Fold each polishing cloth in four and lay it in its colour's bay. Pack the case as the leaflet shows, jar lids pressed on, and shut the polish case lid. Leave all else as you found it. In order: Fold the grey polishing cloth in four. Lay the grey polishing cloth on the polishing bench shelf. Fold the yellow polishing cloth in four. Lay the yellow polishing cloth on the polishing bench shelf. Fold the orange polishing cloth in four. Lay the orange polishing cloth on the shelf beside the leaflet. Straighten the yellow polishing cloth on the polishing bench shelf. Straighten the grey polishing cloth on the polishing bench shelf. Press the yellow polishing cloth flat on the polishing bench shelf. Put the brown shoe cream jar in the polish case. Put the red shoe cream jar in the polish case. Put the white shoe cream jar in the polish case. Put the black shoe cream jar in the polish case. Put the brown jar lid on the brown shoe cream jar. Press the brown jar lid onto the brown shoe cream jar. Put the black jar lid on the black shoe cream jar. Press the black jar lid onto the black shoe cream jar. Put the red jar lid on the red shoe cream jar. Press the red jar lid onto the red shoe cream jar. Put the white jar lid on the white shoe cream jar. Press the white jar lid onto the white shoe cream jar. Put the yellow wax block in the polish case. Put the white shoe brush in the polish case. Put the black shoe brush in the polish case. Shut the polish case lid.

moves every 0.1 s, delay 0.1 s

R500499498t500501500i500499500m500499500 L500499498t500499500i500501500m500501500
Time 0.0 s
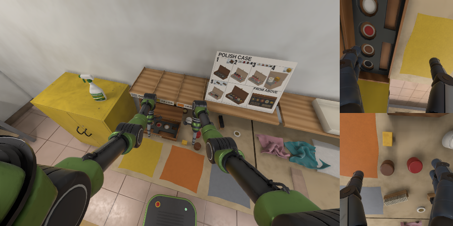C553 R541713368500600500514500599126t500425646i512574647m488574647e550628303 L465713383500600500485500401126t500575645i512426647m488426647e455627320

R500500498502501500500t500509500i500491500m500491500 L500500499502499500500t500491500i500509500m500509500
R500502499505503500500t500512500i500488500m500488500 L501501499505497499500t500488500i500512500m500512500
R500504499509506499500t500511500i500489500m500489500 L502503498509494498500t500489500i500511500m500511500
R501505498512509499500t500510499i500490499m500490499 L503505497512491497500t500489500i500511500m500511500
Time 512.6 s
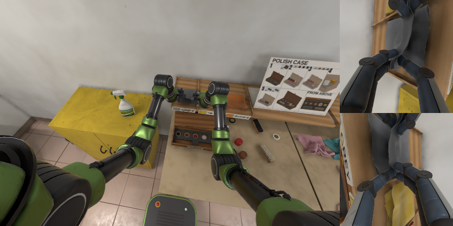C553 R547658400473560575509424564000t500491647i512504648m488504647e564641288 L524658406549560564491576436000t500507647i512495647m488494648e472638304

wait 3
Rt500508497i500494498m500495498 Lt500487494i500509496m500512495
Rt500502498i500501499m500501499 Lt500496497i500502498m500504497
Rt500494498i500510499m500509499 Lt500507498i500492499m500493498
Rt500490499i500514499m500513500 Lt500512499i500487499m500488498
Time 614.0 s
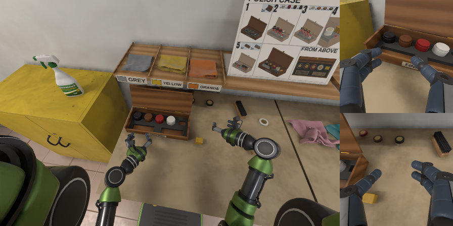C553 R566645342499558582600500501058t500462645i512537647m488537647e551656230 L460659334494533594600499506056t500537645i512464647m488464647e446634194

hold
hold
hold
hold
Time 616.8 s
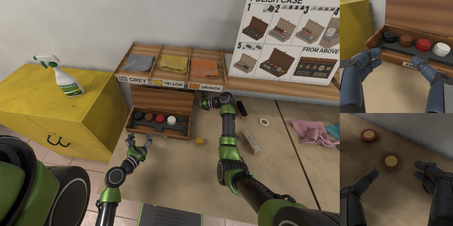C553 R545668404479564574591486538069t500456645i512542647m488543647e562643285 L460659332492532594600499508056t500537645i512464647m488464647e448634192

R485508521
R491504512
R495502505500499500500
hold
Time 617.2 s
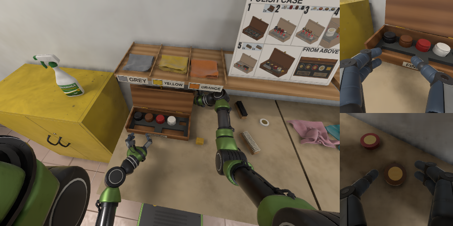C553 R539671411477564573590486541069t500456645i512542647m488543647e561638292 L460659332492533594600499508056t500537645i512464647m488464647e448634191

hold
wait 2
R500500500
R500501501
R500503502
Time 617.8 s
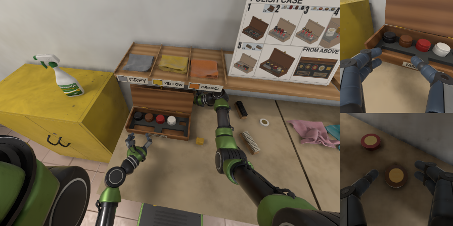C553 R539671412477564573590486542069t500456645i512542647m488543647e561638293 L460659332492532594600499508056t500537645i512464647m488464647e448634192

R499505502
R499506502
R499507501
R499507501
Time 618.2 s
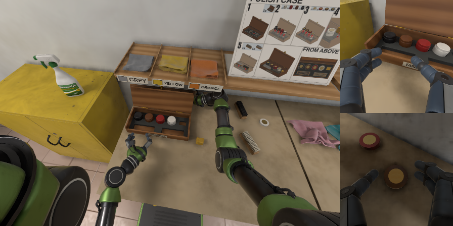C553 R539673413477564573590486542069t500456645i512542647m488543647e561637294 L460659332492532594600499508056t500537645i512464647m488464647e448634192

R499507500
R499506500
R500504499
R500503499
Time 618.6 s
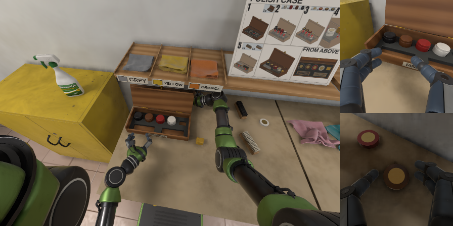C553 R538676413477564573590486542069t500456645i512542647m488543647e561637294 L460659332492532594600499508056t500537645i512464647m488464647e448634192

hold
hold
hold
R500501499500500499500t500505500i500495500m500495500
R500500498
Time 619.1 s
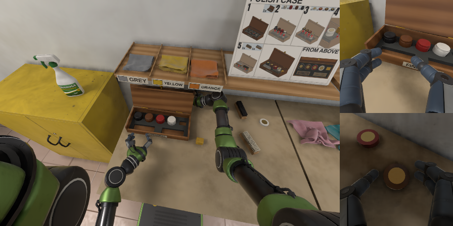C553 R538676414476564573590486541069t500456645i512542647m488543647e561637294 L460659332492532594600499508056t500537645i512464647m488464647e448634192

Rm500495500
Rt500505500i500495500m500495500
Rt500505500i500495500m500495500
Rt500505500i500495500m500495500
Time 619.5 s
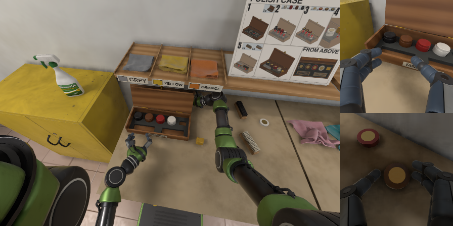C553 R538676413477564573590486541058t500461645i512537647m488537647e561637294 L460659332492532594600499508056t500537645i512464647m488464647e448634192

Rt500505500i500495500m500495500
Rt500505500i500495500m500495500
Rt500505500i500495500m500495500
Rt500499500i500494500m500499500
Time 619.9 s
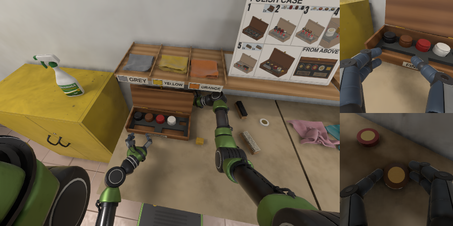C553 R538676413477564573590485541049t500466646i512531647m488533647e561637294 L460659332492532594600499508056t500537645i512464647m488464647e448634192

Rt500499500i500494500
Ri500494500
Ri500494500
Ri500494500
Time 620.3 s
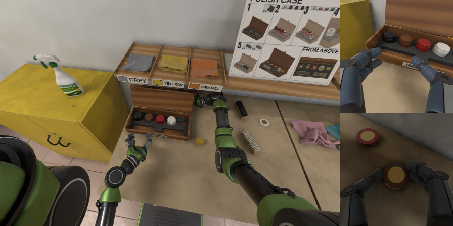C553 R538676413477564573590485541046t500465646i512525647m488533647e561637294 L460659332492532594600499508056t500537645i512464647m488464647e448634192

Ri500494500
Ri500494500
Ri500494500
Ri500494500
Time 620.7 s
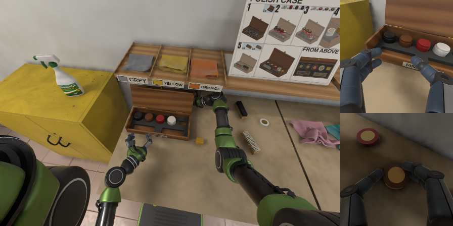C553 R538676413477564573590485541043t500465646i512518647m488533647e561637294 L460659332492532594600499508056t500537645i512464647m488464647e448634192

Ri500494500
Ri500494500
Ri500494500
Ri500494500
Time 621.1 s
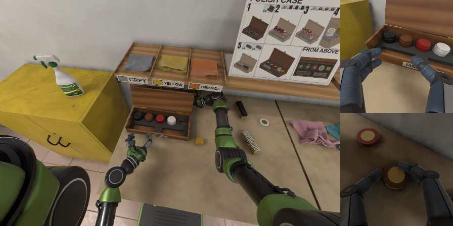C553 R538676413477564573590485541040t500465646i512511647m488533647e561637294 L460659332492532594600499508056t500537645i512464647m488464647e448634192

Ri500494500
Rt500504499i500497498m500496499
Rt500511498i500494496m500491498
Rt500517496i500491495m500487497
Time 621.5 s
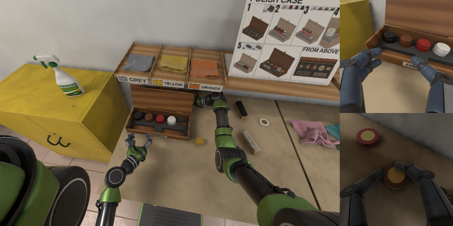C553 R538676413477564573590485541036t500466645i512505646m488532647e561637294 L460659332492532594600499508056t500537645i512464647m488464647e448634192

Rt500511498i500496498m500490498
Rt500504500i500501501m500492499
R501498498t500502500m500490499
R501496498i500503501
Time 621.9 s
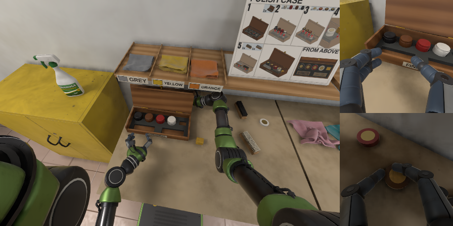C553 R538676413477564573590485541031t500469645i512501644m488534647e561637294 L460659332492532594600499508056t500537645i512464647m488464647e448634192

R501493497t500506499i500499500m500489498
R501492497
R501491497
R501493498t500506499m500494499
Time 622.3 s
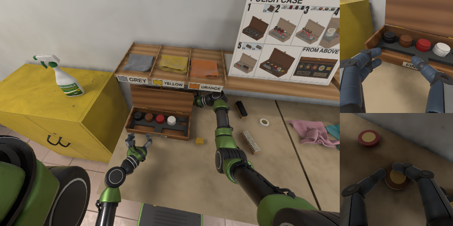C553 R539674412477564573590485541027t500471645i512501644m488529646e561638293 L460659332492532594600499508056t500537645i512464647m488464647e448634192

R501494498t500506499i500499500
R502495497m500493499
R504495493i500499500
R507494488500501500500i500499500m500491498
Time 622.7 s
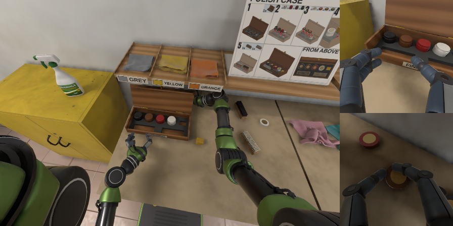C553 R539673412477564573590485541026t500472645i512501644m488530647e561638293 L460659332492532594600499508056t500537645i512464647m488464647e448634192

R510493483500502500500
R512492479
R513492478500502500500
R512493480
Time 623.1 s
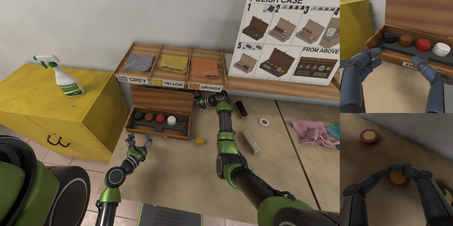C553 R542671407478564573590485540025t500472645i512500644m488530647e562641288 L460659332493532594600499508056t500537645i512464647m488464647e448634192

R510495483500502500500
R507496488
hold
hold
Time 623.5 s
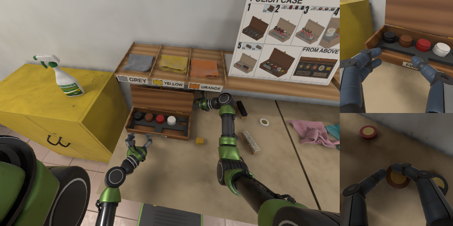C553 R546669402479565574591485538025t500472645i512500644m488530647e562644283 L460659332492532594600499508056t500537645i512464647m488464647e448634192

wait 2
R500501499
R499502499
R499504499
R500506499
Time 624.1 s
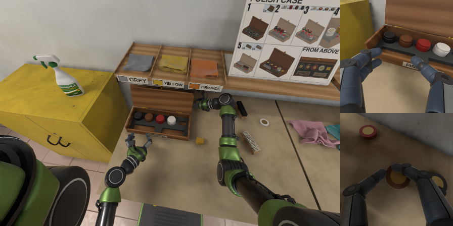C553 R546670402480565574591485538025t500472645i512500644m488530647e562644283 L460659332492532594600499508056t500537645i512464647m488464647e448634192

R500507499
R500508499
R500508499
R500508499
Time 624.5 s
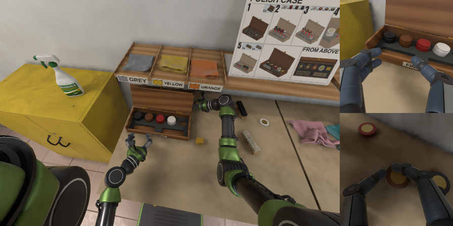C553 R546672402480564574591485538025t500472645i512500644m488530647e562644282 L460659332492532594600499508056t500537645i512464647m488464647e448634192

R500507499
hold
R499502499
hold
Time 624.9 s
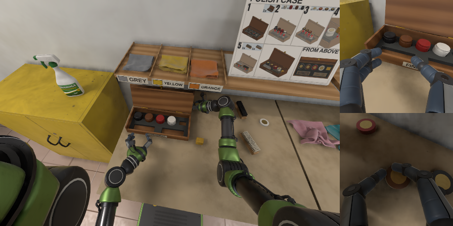C553 R546674402480564574591485538025t500472645i512500644m488530647e562645282 L460659332492532594600499508056t500537645i512464647m488464647e448634192

hold
R500500499t500506499i500499500m500490498
Rt500508498i500497499
Rt500510498i500496499m500488498
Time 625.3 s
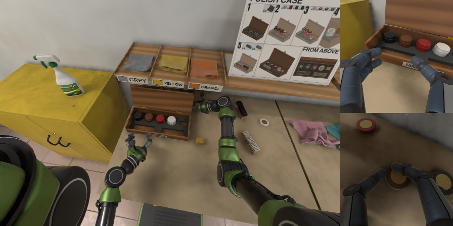C553 R546675402480564574591485538025t500472645i512500644m488530647e562645282 L460659332492532594600499508056t500537645i512464647m488464647e448634192

Rt500508498i500497499m500491498
Rt500502499i500501500m500497499
Rt500498500i500504501m500500499
Rt500496500i500505501m500502500
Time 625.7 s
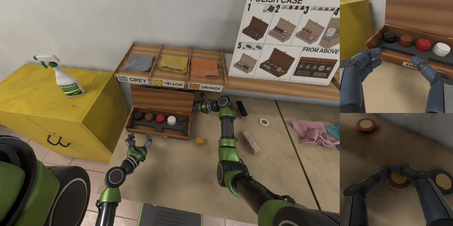C553 R546675402480564574591485538022t500474645i512496643m488531647e562645282 L460659332492532594600499508056t500537645i512464647m488464647e448634192

Rt500496501i500506501m500503500
Rt500495500i500506500m500505500
Rt500488501i500523502m500514500
Rt500484500i500531502m500521499
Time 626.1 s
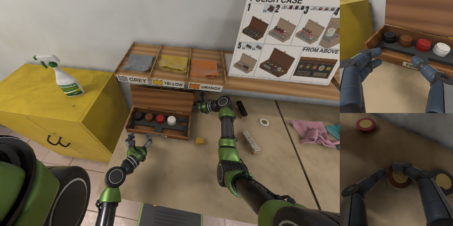C553 R546675402480565574591485538031t500469645i512503644m488533647e562645282 L460659332492532594600499508056t500537645i512464647m488464647e448634192

Rt500488501i500529503m500515500
Rt500496500i500524501m500504500
Ri500514500m500495500
Rm500492500
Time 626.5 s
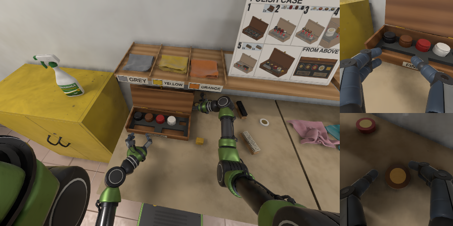C553 R546675401480565574591485538069t500455646i512533647m488550647e562645282 L460659332492532594600499508056t500537645i512464647m488464647e448634192

hold
hold
Ri500501500
hold
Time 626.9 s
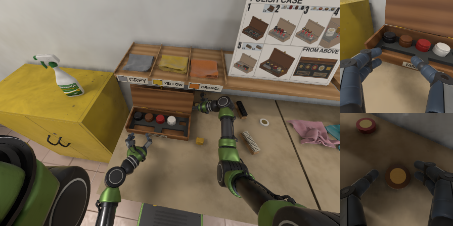C553 R546675401480564574591485538068t500457645i512541647m488542647e562645282 L460659332492532594600499508056t500537645i512464647m488464647e448634192

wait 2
R501501500
R502502500
R503503500
R503503500
hold
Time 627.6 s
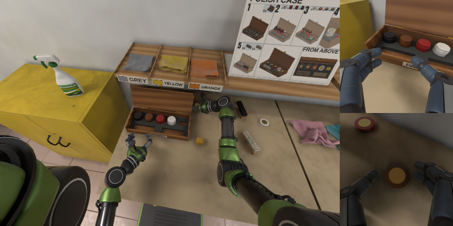C553 R546676402480565574591485538068t500457645i512541647m488542647e562645282 L460659332492532594600499508056t500537645i512464647m488464647e448634192

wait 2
Rt500504500i500496500m500496500
Rt500505500i500495500m500495500
Rt500505500m500495500
R500499499t500505500i500495500m500495500
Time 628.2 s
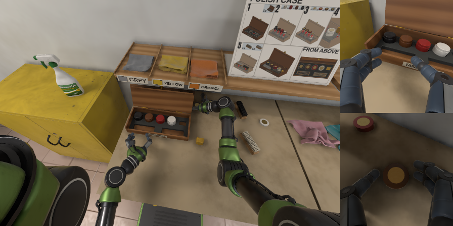C553 R547676402480565574591485538063t500459645i512539647m488540647e563644282 L460659332492532594600499508056t500537645i512464647m488464647e448634192

Rt500505500i500495500m500495500
Rt500505500i500495500m500495500
Rt500505500i500495500m500495500
Rt500505500i500495500m500495500
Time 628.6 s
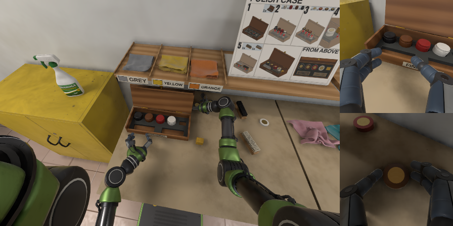C553 R547676402480565574591485538053t500464646i512534647m488535647e563644282 L460659332492532594600499508056t500537645i512464647m488464647e448634192

Rt500501500i500495500m500499500
Rt500499500i500494500
Rt500499500i500494500
Ri500494500
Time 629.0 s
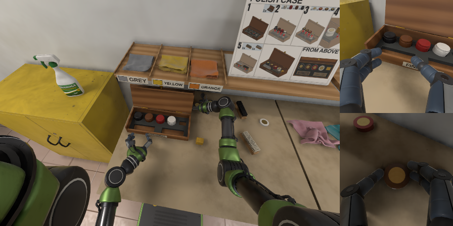C553 R547676402480564574591485538047t500467646i512529647m488533647e563644282 L460659332492532594600499508056t500537645i512464647m488464647e448634192

Ri500494500
Ri500494500
Ri500494500
Ri500494500
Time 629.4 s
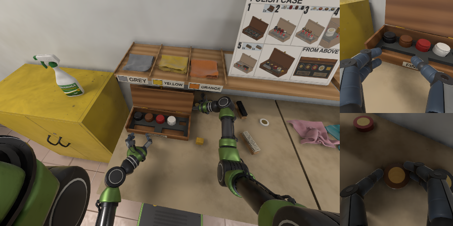C553 R547676402480564574591485538044t500466646i512521647m488533647e563644282 L460659332492532594600499508056t500537645i512464647m488464647e448634192

Ri500494500
Ri500494500
Ri500494500
Ri500494500
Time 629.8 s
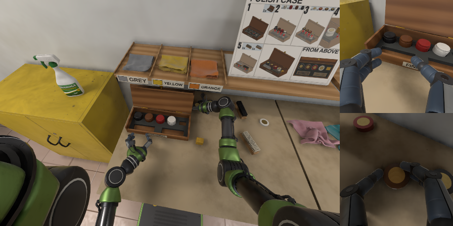C553 R547676402480564574591485538041t500466646i512515647m488533647e563644282 L460659332492532594600499508056t500537645i512464647m488464647e448634192

Ri500494500
Ri500494500
Rt500501500i500499500
Rt500505499i500498498m500496499
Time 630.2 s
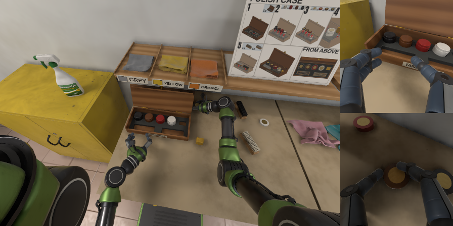C553 R547676402480564574591485538038t500466646i512509647m488533647e563644282 L460659332492532594600499508056t500537645i512464647m488464647e448634192

Rt500504499m500497499
Rt500504499m500496499
Ri500499500
hold
R500500499
R500501499
R500502499
R500503499
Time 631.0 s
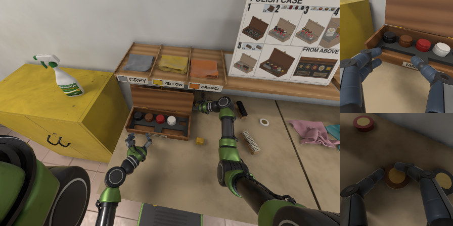C553 R547676402480564574591485538034t500468645i512505646m488533646e563644282 L460659332492532594600499508056t500537645i512464647m488464647e448634192

R500503499
R500503499
hold
Rm500495500
Rt500503500m500494500
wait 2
R500501499m500494499
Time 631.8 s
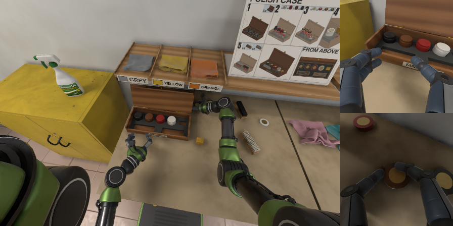C553 R547677402479564574591485538034t500468645i512505646m488533647e563645283 L460659332492532594600499508056t500537645i512464647m488464647e448635192

R500500498
R500498498
R501496497
R501494497
R501493497
R501493498
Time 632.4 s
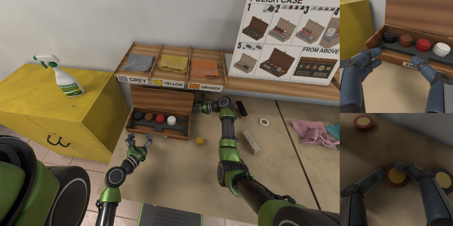C553 R547676401480565574591485538034t500468645i512505646m488533647e563645282 L460659332492532594600499508056t500537645i512464647m488464647e448634192

R501494498
R502495494
R504495488m500496500
R507494482500501500500
